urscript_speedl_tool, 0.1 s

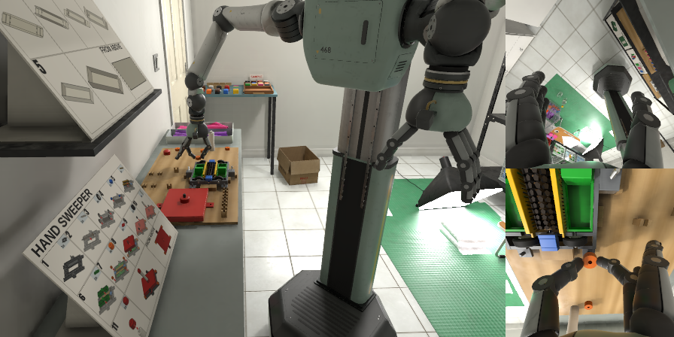R -234 533 1326, -3 100 -1, -99 -3 -12, 18, tips 0 -18 145, 23 88 141, 0 17 146, -23 78 145. L 295 242 515, 0 100 0, -72 0 69, 126, tips 0 76 145, 23 -74 147, 0 -74 147, -23 -74 147. Base. Camera 1400, 0 41 91, 100 0 0

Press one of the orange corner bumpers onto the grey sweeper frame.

speedl(in_tool([-0.001, 0.000, 0.009, 0.00, 0.00, 0.00]), a=5) # right
rq_move(249) # right
set_thumb([0.000, 0.000, 0.000]) # right
set_index([0.000, 0.000, 0.000]) # right
set_middle([0.000, 0.000, 0.000]) # right
set_ring([0.000, 0.000, 0.000]) # right
speedl(in_tool([0.000, 0.000, 0.000, 0.00, 0.00, 0.00]), a=5) # left
rq_move(0) # left
set_thumb([0.000, 0.000, 0.000]) # left
set_index([0.000, 0.000, 0.000]) # left
set_middle([0.000, 0.000, 0.000]) # left
set_ring([0.000, 0.000, 0.000]) # left
set_base([0.000, 0.000, 0.00])
